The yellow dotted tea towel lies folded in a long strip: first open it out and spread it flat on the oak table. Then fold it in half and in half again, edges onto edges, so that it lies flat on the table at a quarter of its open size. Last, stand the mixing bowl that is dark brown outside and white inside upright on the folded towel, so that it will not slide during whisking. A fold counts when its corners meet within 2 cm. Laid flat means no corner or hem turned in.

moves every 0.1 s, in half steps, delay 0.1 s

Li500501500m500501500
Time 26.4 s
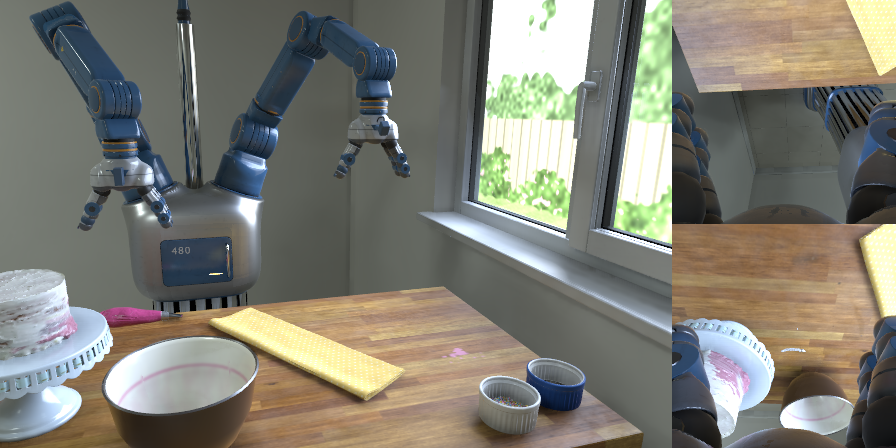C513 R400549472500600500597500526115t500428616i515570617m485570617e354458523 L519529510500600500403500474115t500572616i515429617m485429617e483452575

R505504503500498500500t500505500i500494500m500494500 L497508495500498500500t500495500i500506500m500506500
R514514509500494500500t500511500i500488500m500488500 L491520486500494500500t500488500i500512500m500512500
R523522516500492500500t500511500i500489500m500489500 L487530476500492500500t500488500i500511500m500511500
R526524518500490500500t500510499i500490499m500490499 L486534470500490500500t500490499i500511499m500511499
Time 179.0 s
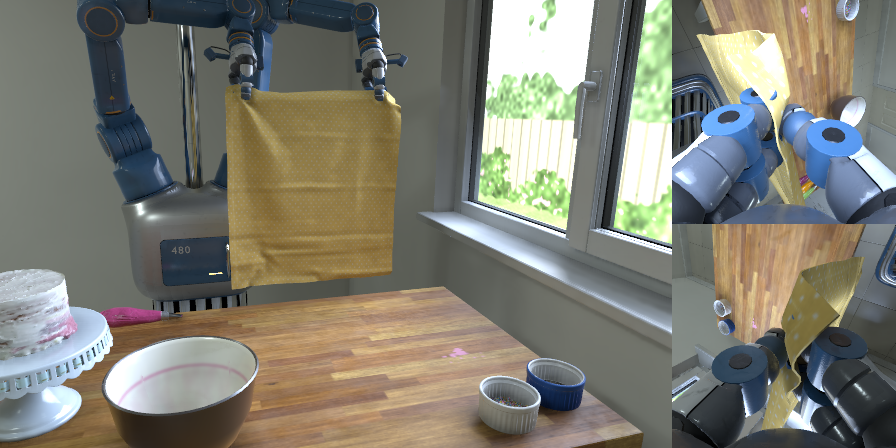C513 R446488539512586451465550579000t500496616i518509620m482508620e367446539 L526488560513587452508451413000t500506616i516491620m482492620e446434609

hold
hold
hold
hold
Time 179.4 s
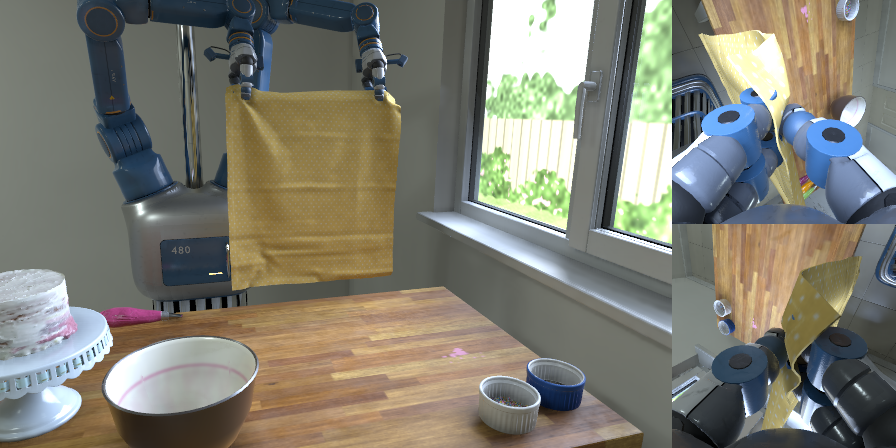C513 R446488539512586451465550579000t500496616i518509620m482508620e367446539 L526488560513587452508451413000t500506616i516491620m482492620e446434609

hold
hold
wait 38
R502504500e501510494 L501504502e499506496
R502514500e501522494 L501516502e499518496
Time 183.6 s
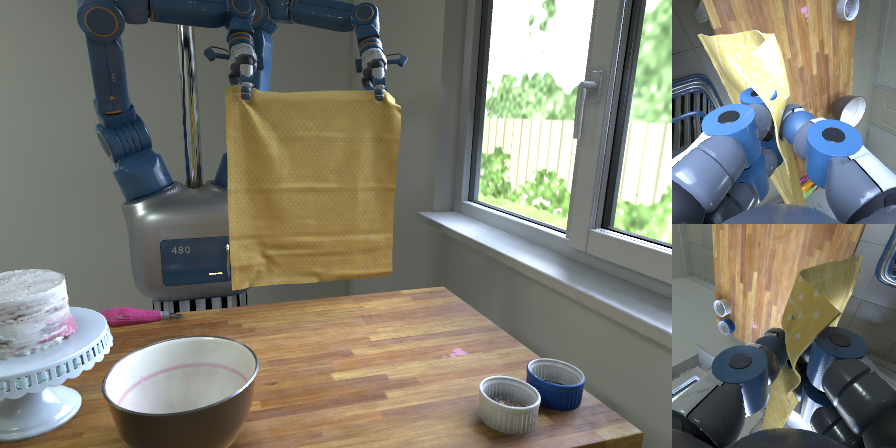C513 R446488539512586451465550579000t500496616i518509620m482508620e367446539 L526488560513587452508451413000t500506616i516491620m482492620e446434609

R500528498e501532496 L501528502e499530498
R500540498e499540498 L501540504e500538500
R502550499e500544498 L501550504e502542500
R502550499e500544498 L501552502e502542500
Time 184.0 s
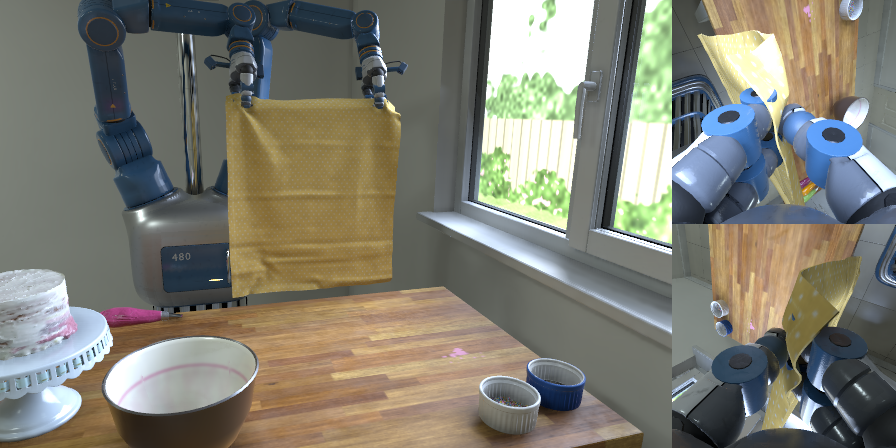C513 R446495539512586451465550579000t500496616i518509620m482508620e368452538 L526494560513587452508451413000t500506616i516491620m482492620e446440608

R502544500e500542498 L501546502e500540500
R500540498e499540498 L500540502e500540500
R500536498e498540500 L499536504e500540500
R500536500e500540500 L499538504e500540500
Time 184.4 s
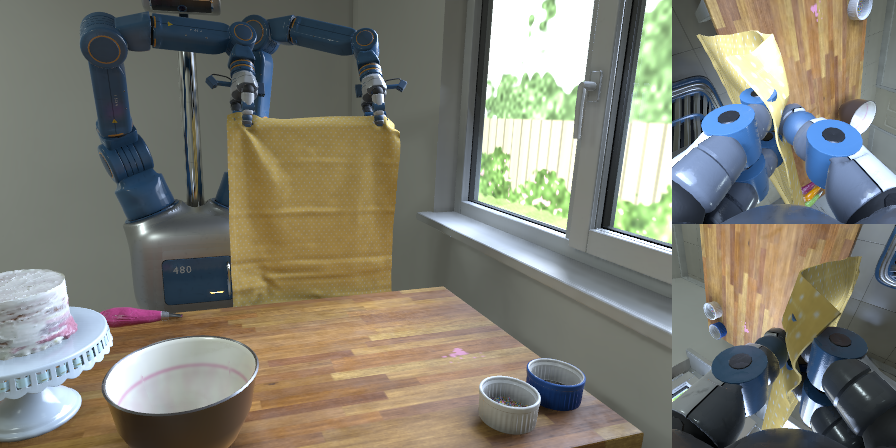C513 R446505539512586451465550579000t500496616i518509620m482508620e368462538 L526505560513587452508450414000t500506616i516491620m482492620e446449608

R502538500e500540500 L501540504e500540500
R502540499e500542498 L501542502e502540500
R502538499e500542498 L501540502e502540500
R500538498e500540500 L500538502e500540500
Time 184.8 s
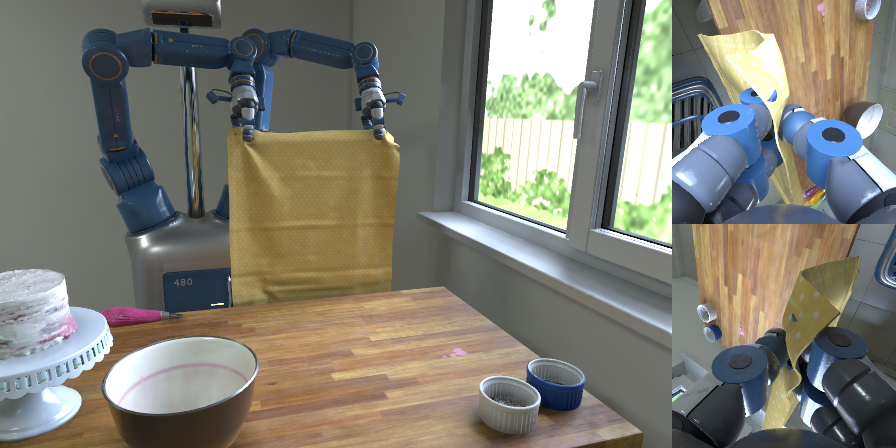C513 R446514540512586451465550579000t500496616i518509620m482508620e368470538 L526514560513587452508450414000t500506616i516491620m482492620e446457608

R500538500e498540500 L499538504e500540500
R502538500e500540500 L501540504e500540500
R502538499e500540500 L501540502e502540500
R502534499e500540500 L501536502e500540500
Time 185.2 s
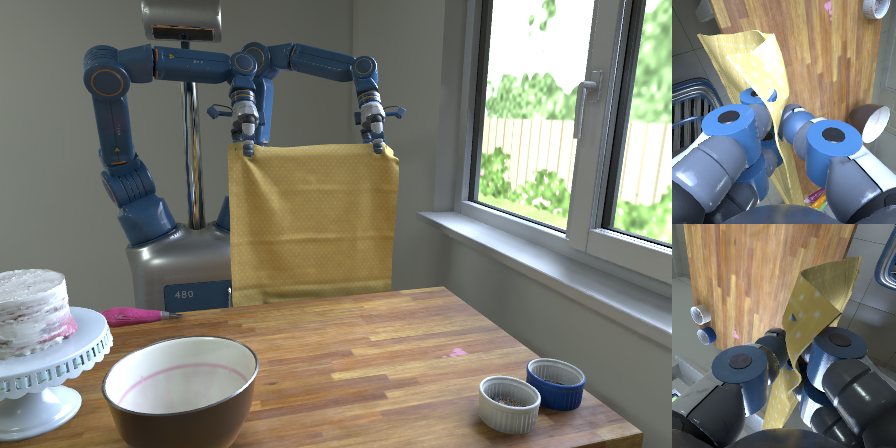C513 R446522540512586451465550579000t500496616i518509620m482508620e368479538 L526522560513587452508450413000t500506616i516491620m482492620e446466608

R500526498e500540500 L500528502e498540500
R500514500e500526500 L500514502e498526500
Re500508500
hold
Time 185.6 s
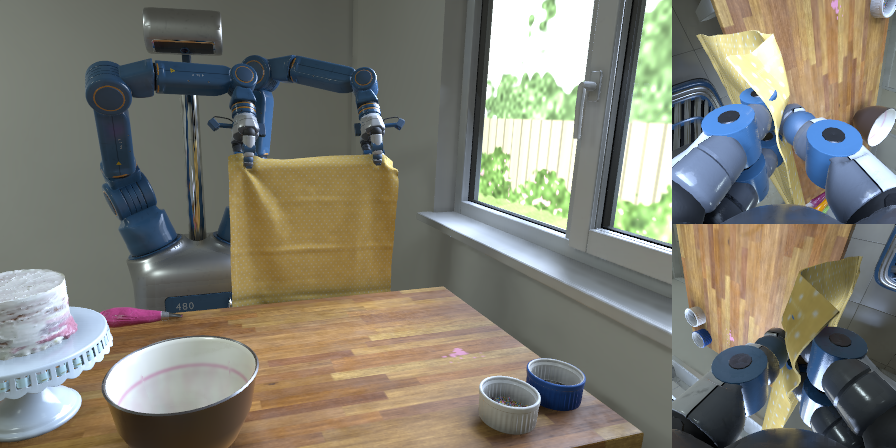C513 R446528539512586451465550579000t500496616i518509620m482508620e368487538 L526528560512587452508450413000t500506616i516491620m482492620e446474608

L501502504
R502500499
hold
hold
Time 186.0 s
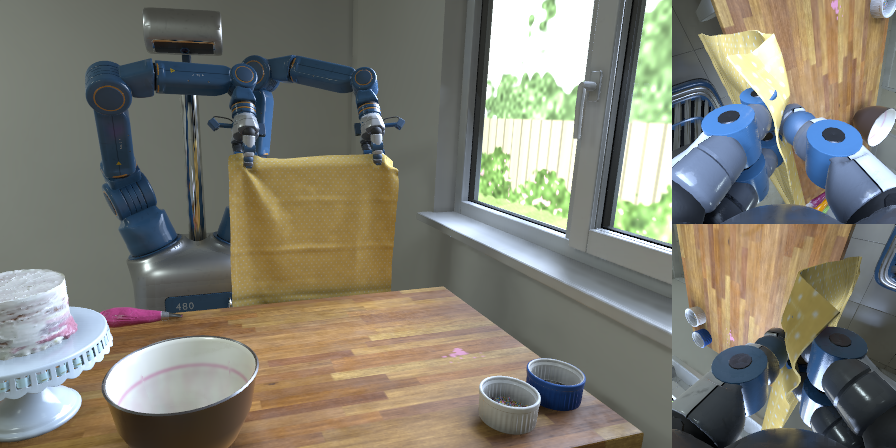C513 R446528539512586451465550579000t500496616i518509620m482508620e368487538 L526528560513587452508450413000t500506616i516491620m482492620e446474608

hold
hold
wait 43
R505500487 L504500491
R510502476498498500500 L509502479498500500500
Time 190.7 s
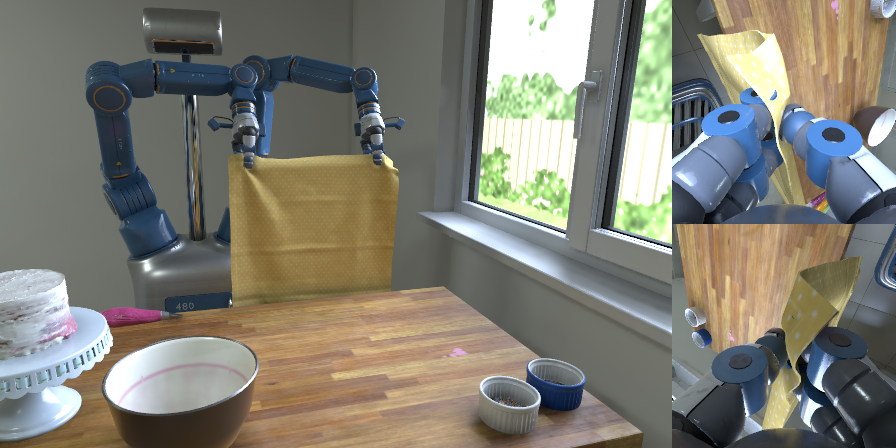C513 R446528539512586451465550579000t500496616i518509620m482508620e368487538 L526528560513587452508450413000t500506616i516491620m482492620e446474608

R512504466 L511504470496500499500
R513504460497500497500 L513506464496498499500
R515504452 L516506459496498499500
R517504446495500497500 L515506452494498499500
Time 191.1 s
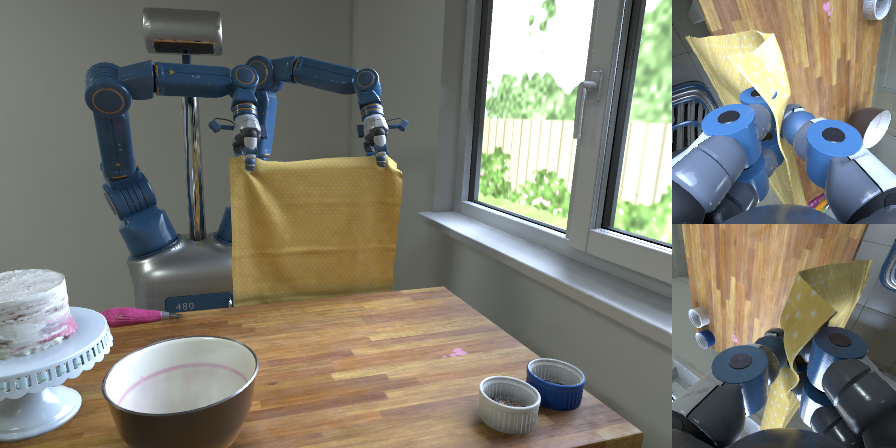C513 R448529533513585450465551578000t500496616i518509620m482508620e368488536 L528529553513586450508449414000t500506616i516491620m482492620e449474608

R520508439494500499500 L519510447494498499500
R522512433494500499500 L520514441494498499500
R521518427493500496500e508522473 L522518433492500498500
R522522423491500496500e507526471 L523522429490500498500
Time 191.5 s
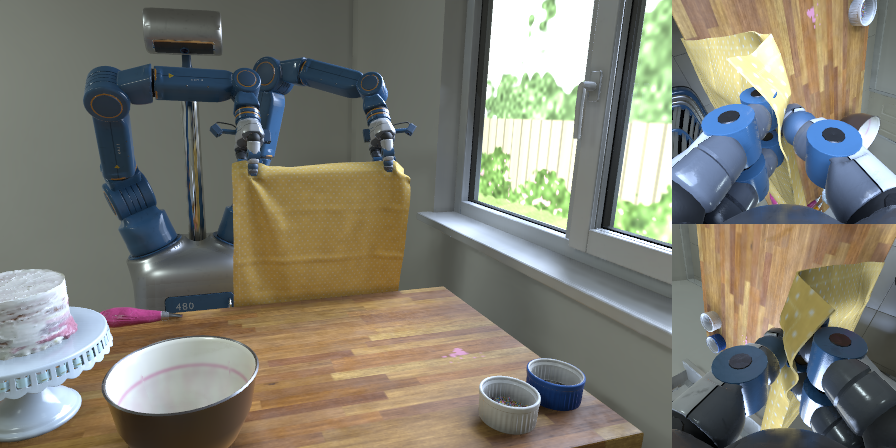C513 R452531521514583447465555576000t500496616i518509620m482508620e369490533 L532531542514583447508445417000t500506616i516491620m482492620e457475607

R523526419491500496500 L522528425490498498500
R521530417490500498500 L523532421490498498500
R521534417490500498500 L523534421490500498500
R521536417491500496500 L523536421490500498500
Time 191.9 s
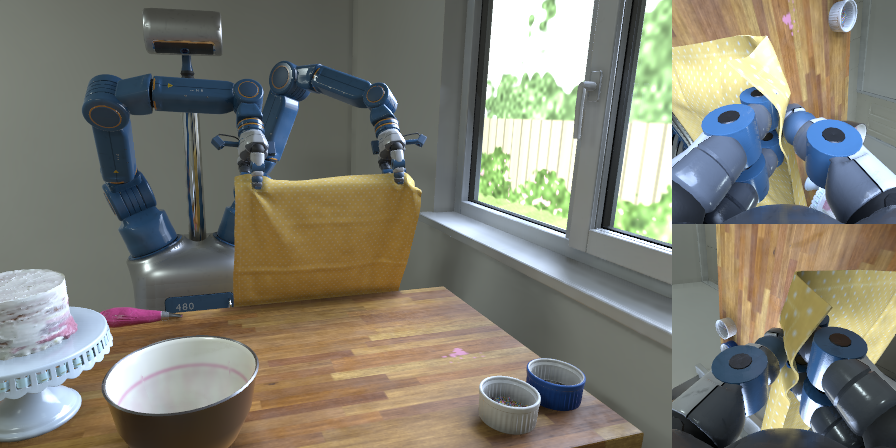C513 R457537504515580441466560573000t500496616i518509620m482508620e372496527 L536537525515579441507440420000t500506616i516491620m482492620e470479606

R521542419491500496500e514534468 L522542423490498498500
R521546421491500496500e516538469 L521546427490498498500
R520550423491500496500e515538471 L521550429490498498500
R520550424491500496500e517538473 L520552431490498498500
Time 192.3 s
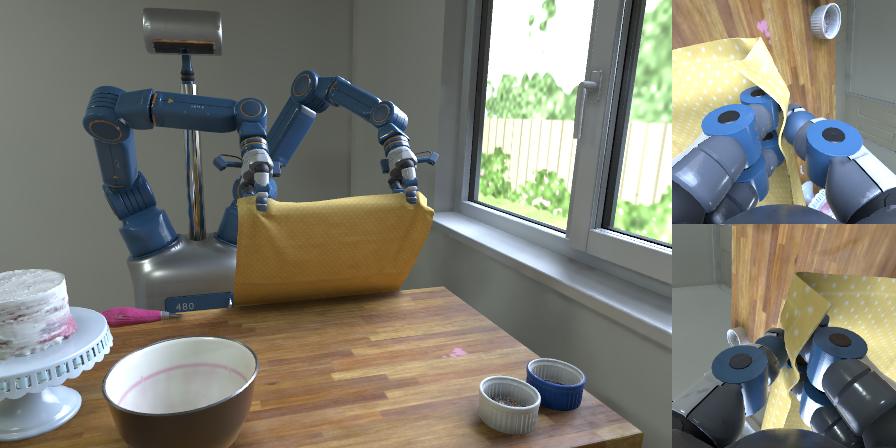C513 R461546487517575436468565569000t500496616i518509620m482508620e375502521 L541546508516575436506434425000t500506616i516491620m482492620e485487602

R519552426491502496500e518538475 L520552431490498498500
R519554426491502496500e520542476 L520556433492498498500
R519556428491500496500 L520558433492498498500
R516560430493500496500 L517560434492498498500
